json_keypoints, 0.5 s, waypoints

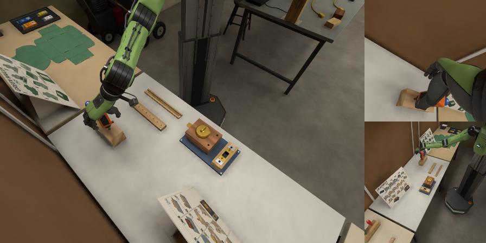R 482 -621 227, -21 -2 -98, 24 -97 -3, 72, tips 15 4 125, 21 91 126, 4 90 125, -13 91 122. Base. Camera 928 -480 806, -51 18 -84, 32 95 1
{"arm": {"points": [506.7, -618.6, 344.2, 470.6, -577.0, 228.1, 492.6, -665.9, 225.6], "thumb": [14.7, 3.9, 124.6], "index": [21.0, 90.6, 125.8], "middle": [3.8, 90.4, 125.3], "ring": [-12.5, 90.7, 121.6]}, "base": [0.0, 0.0, 0.000]}

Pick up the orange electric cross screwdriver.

{"arm": {"points": [495.5, -634.9, 343.4, 462.3, -594.5, 226.1, 481.0, -684.3, 225.7], "thumb": [14.9, 4.0, 124.4], "index": [20.9, 90.4, 126.0], "middle": [3.8, 89.9, 125.3], "ring": [-12.6, 90.5, 121.6]}, "base": [0.0, 0.0, -0.001]}
